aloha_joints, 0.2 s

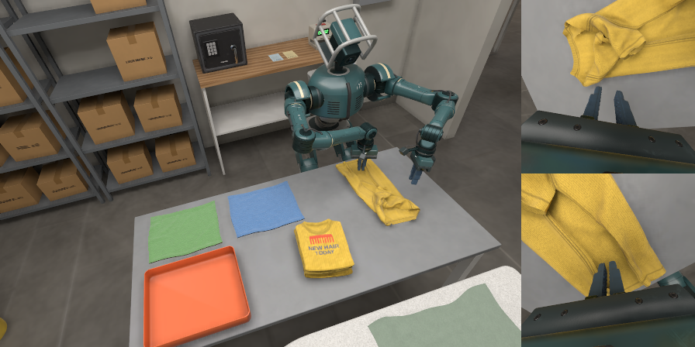R joints 90 17 -99 114 -94 82 -60, 339 -5 844, 1 0 -100, -40 -92 0, 7. L joints 89 29 -84 82 -91 84 -62, 550 99 921, 11 -16 -98, -90 41 -17, 24. Torso joints 325. Base. Camera 1247 -665 1818, -72 14 -68, 27 96 -9
[1.557, 0.500, -1.471, 1.428, -1.586, 1.462, -1.077, 0.22, 1.569, 0.302, -1.728, 1.984, -1.644, 1.429, -1.040, 0.06, 0.325, 0.000, 0.000, 0.000]

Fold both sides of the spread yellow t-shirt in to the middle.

[1.558, 0.484, -1.465, 1.384, -1.568, 1.476, -1.032, 0.22, 1.545, 0.295, -1.749, 1.970, -1.673, 1.411, -1.041, 0.08, 0.325, 0.000, 0.000, 0.000]
